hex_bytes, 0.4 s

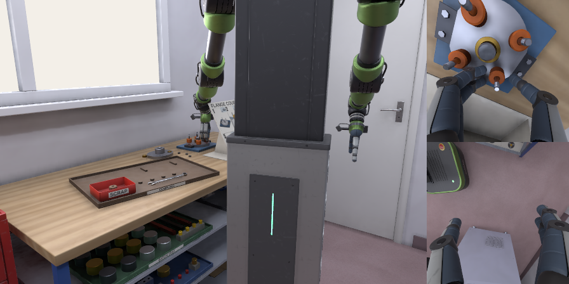R 628 392 1398, 0 100 0, 35 0 94, 126, tips 0 -75 146, 12 74 147, -12 74 147. L -42 383 1734, 0 100 0, 24 0 97, 38, tips 0 28 145, 12 -27 146, -12 -27 147. Base. Camera 436, 0 23 97, 100 1 0

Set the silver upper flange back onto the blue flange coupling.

8008008008008008000008008008008008008008008008007F9808753800800800AFD800800800800800800800800800800800800
